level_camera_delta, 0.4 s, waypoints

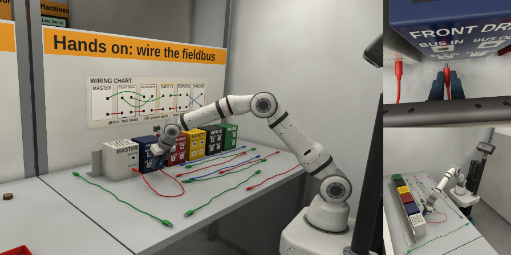R -138 461 1264, -35 88 33, 69 0 72, 11. Base. Camera 510, 1 21 98, 100 -6 0

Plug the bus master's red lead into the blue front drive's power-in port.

R493500506500500500489
